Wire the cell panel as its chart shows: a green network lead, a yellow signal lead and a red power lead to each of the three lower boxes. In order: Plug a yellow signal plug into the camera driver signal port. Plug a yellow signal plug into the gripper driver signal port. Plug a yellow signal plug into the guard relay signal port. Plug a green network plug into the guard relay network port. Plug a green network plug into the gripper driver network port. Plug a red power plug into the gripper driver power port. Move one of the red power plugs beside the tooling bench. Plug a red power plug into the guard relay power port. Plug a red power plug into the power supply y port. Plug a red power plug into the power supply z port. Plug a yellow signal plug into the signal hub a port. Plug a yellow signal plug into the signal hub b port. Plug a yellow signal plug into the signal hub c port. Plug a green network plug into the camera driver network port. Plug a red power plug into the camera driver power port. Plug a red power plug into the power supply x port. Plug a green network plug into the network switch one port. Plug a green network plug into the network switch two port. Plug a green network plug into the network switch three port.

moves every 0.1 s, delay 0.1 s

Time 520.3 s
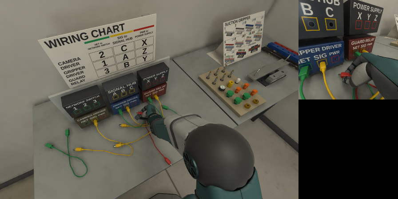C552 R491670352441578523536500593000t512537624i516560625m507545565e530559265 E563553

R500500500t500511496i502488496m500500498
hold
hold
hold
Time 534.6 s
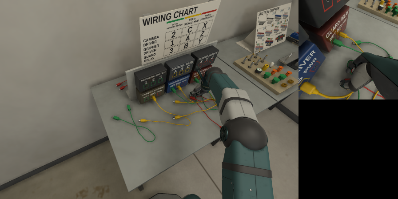C552 R571668386445583508580550533016t515525624i515568625m506544574e563587285 E563553

hold
Ri499502500
R500499500
R500497500501500500500
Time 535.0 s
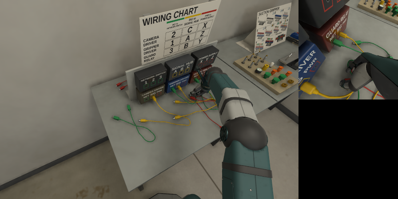C552 R571668386445583508580550533016t515525624i515568625m506544574e563587285 E563553

R499494500502499499500
R499491500503498499500i500500501
R500489499505496498500i500499500
R501491497507493497500
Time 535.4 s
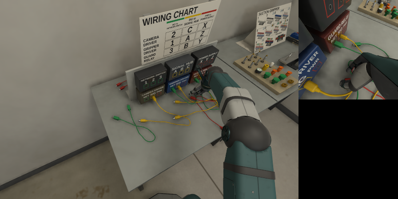C552 R571666386446583509580548536017t515525624i515570626m506544574e563584284 E563553

R501492496508491495500
R500494495508491495500
R500496495508491495500
R500497495508491494500
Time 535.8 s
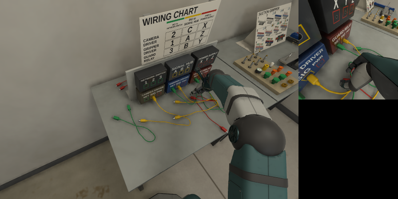C552 R571663385450586513578538551016t515525624i515569625m506544574e563576280 E563553

R499498495508491494500
R499500496508491494500
R499501496508491493500
R500502495508491493500
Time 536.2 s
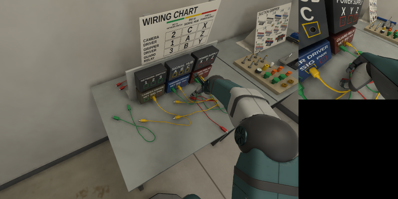C552 R571663383456588517573524564016t515525624i515569625m506544574e562570276 E563553

R500502495507492493500
R500503495507493494500
R499503496506495495500
R499503497505496496500
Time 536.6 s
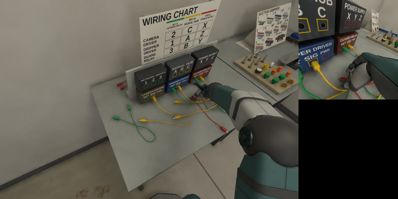C552 R571664381463590522567510574016t515525624i515569625m506544574e562566274 E563553

R499502498503497497500
hold
R500500500
hold
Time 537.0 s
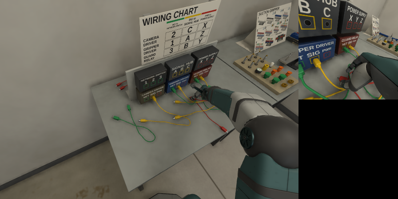C552 R571664381465591524564505576016t515525624i515569625m506544574e561566273 E563553

hold
hold
R499501499
R499503499
R499504500
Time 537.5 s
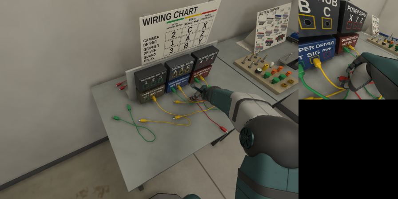C552 R571665381465591524564505576016t515525624i515569625m506544574e561566273 E563553

R500505500
R500505500
R500505499
R500504498
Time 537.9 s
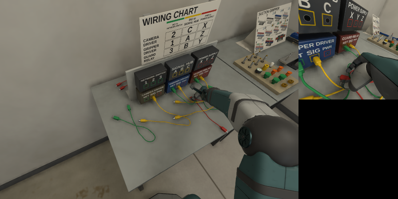C552 R571667381465591523564505576016t515525624i515569625m506544574e561567274 E563553

R500504498
R500504499
R501504499
R501503499
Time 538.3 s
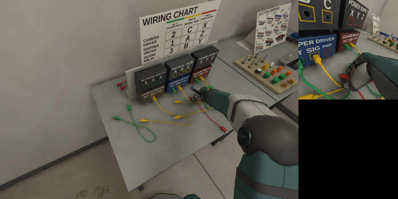C552 R571669380465591524564505576016t515525624i515569625m506544574e561567274 E563553

R501503499
R500502499
Rt499500500
hold
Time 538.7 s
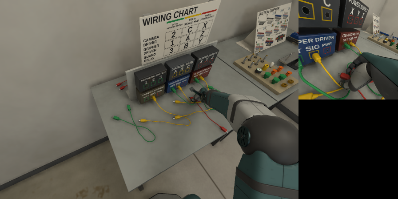C552 R571670380465591523565505576016t516525624i515569625m506544574e562568275 E563553

hold
R499499500501500500500t498500500
R497499501
R496499501501500501500
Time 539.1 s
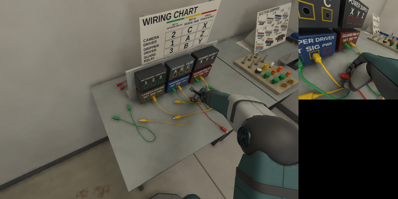C552 R570669380465590524565505576016t515525624i515569625m506544574e561568275 E563553

R497499502
R497499502
R498500502
Rt501500500
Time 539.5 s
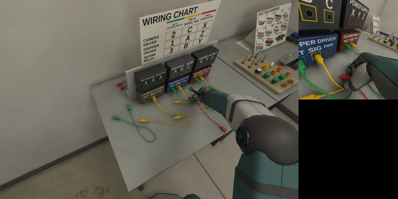C552 R569669381464590525565505576016t514526624i515569625m506544574e561568275 E563553

hold
hold
R499498500501501501500
R499496500
R499493500
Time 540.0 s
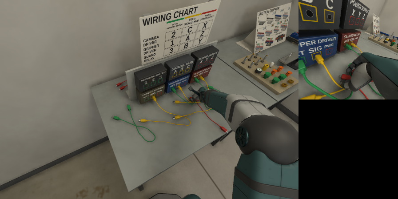C552 R569669381464590525565505576016t515526624i515569625m506544574e561568275 E563553

R499491500
R498491501
R498493502
R497496502
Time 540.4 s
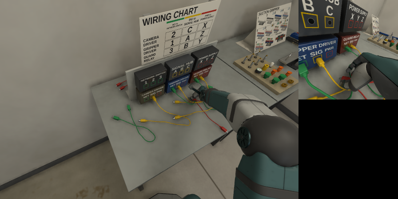C552 R568666381464589526565505576016t515526624i515569625m506544574e560566274 E563553

R497498501501500500500
R498499501
R499499500500500500500
hold
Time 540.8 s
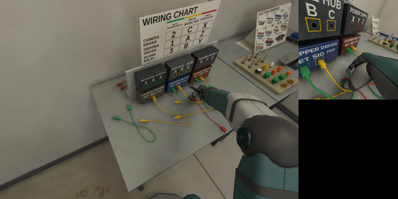C552 R567665382463589526565504576016t515526624i515569625m506544574e560566274 E563553

hold
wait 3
R500501500499500500500
R499501500498499499500
R499501501497498499500
